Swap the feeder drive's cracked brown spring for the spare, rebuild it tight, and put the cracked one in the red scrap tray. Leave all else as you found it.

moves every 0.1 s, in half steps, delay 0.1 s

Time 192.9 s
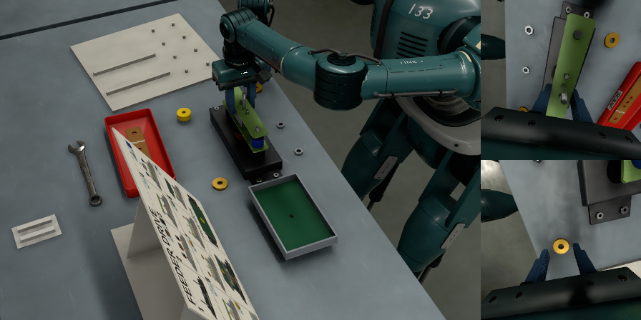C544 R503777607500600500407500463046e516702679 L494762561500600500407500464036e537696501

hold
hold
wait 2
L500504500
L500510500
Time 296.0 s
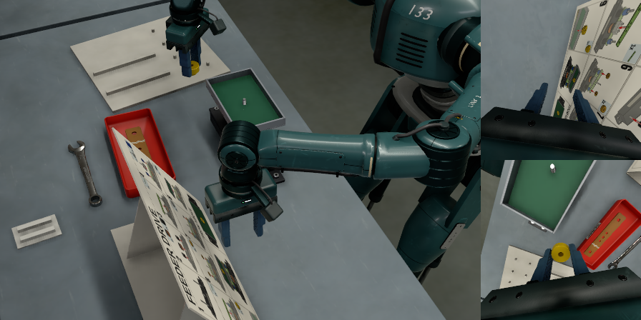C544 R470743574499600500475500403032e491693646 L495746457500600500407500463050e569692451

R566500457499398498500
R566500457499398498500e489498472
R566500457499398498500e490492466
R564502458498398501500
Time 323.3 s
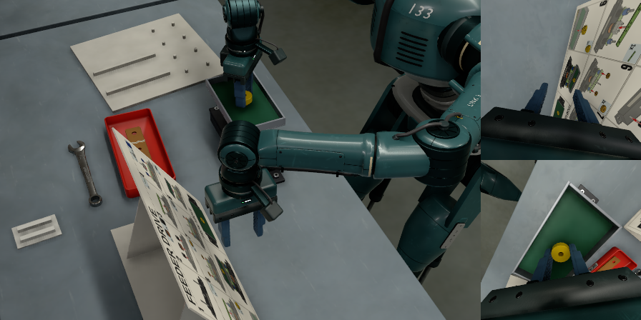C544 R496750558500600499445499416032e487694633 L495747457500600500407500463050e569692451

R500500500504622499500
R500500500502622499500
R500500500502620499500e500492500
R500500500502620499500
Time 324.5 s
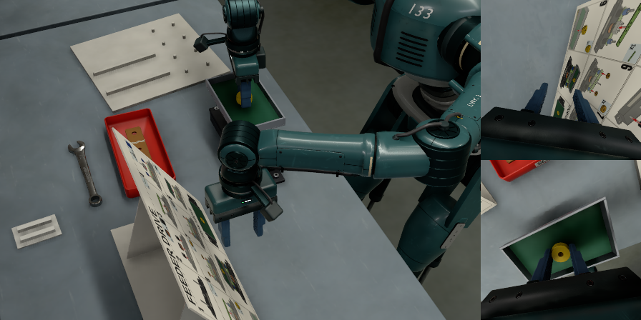C544 R496751558500600499506501600032e488691633 L495746457500600500407500463050e569691451

R500500500502596499500
R500500500502570499500
R500500500502540499500
hold
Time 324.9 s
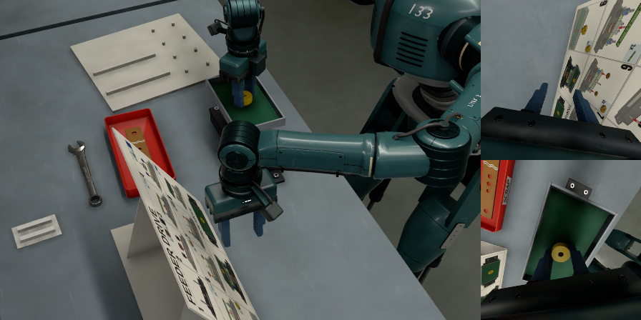C544 R496751558499600499562501579032e488690632 L495746457500600500407500463050e569691451

hold
hold
R500500500501504498514
hold
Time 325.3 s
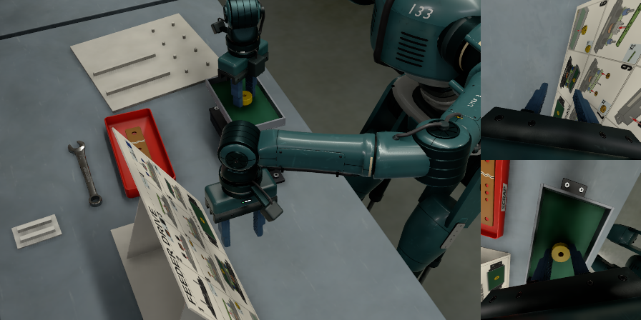C544 R496751558500600500564501577034e488690632 L495746457500600500407500463050e569691451

hold
R500500500500502500500
R500490500500502500534
R500468500
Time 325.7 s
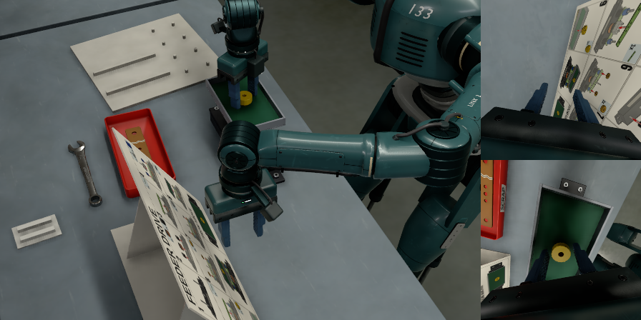C544 R496750558500600500565500576055e488690632 L495746457500600500407500463050e569691451

R502442506500500500500
R507420515
R515418535
R526436559
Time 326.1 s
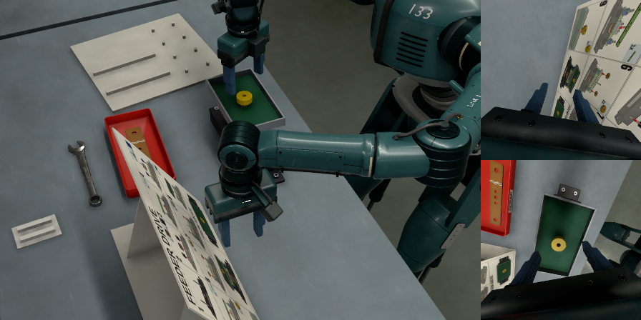C544 R497735561500600500565500576080e490684636 L495747457500600500407500463050e569691451

R533462580
R537484589
R537498587
R533502574
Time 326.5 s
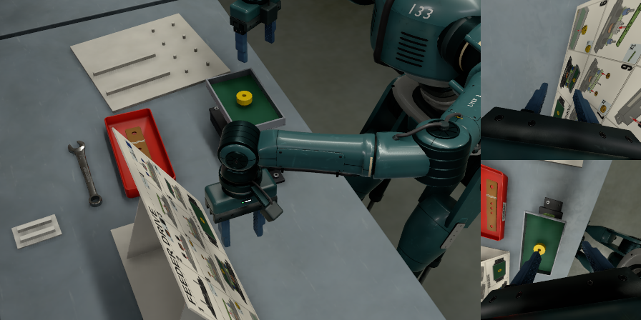C544 R505730578500600499565501576080e496684653 L495746457500600500407500463050e569691451

R525502555
R515500537e523502535
R508500520
hold
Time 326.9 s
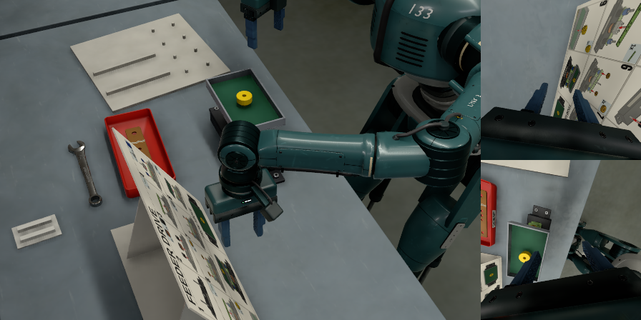C544 R508730587500600500565500576080e501686662 L495746457500600500407500463050e569691451

R501502502
hold
hold
hold
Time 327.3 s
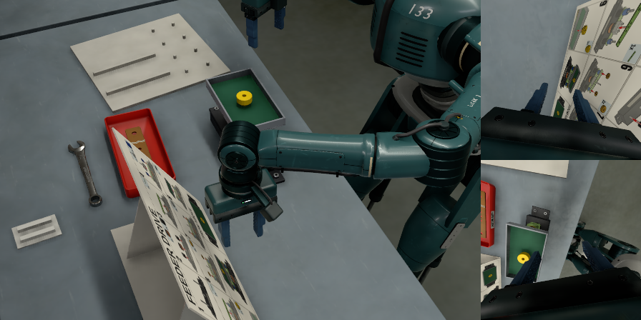C544 R508730587500600500565500576080e501686662 L495746457500600500407500463050e569691451

hold
hold
hold
hold
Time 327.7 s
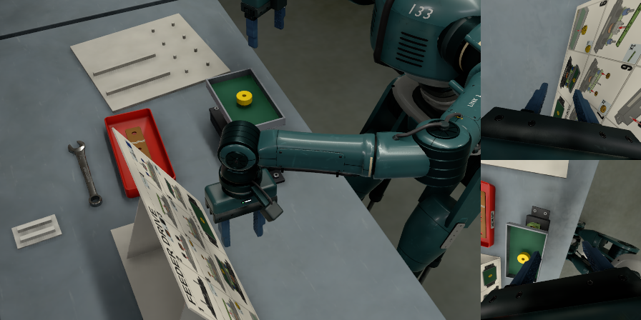C544 R508730587500600500565500576080e501686662 L495746457500600500407500463050e569691451

done
